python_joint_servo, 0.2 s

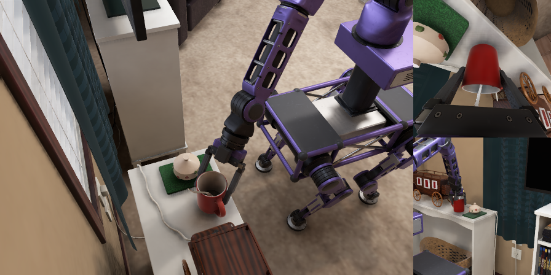R joints -11 63 13 79 12 3 -33, 687 276 69, 50 34 -80, -56 83 0, 78. Torso joints 55. Camera 858 697 825, -22 -60 -76, -94 34 0
arm.servo_j([-0.197, 1.100, 0.225, 1.387, 0.216, 0.056, -0.573])
arm.gripper.move(0.078)
torso.move(0.055)

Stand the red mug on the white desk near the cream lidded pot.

arm.servo_j([-0.190, 1.117, 0.234, 1.387, 0.211, 0.042, -0.578])
arm.gripper.move(0.068)
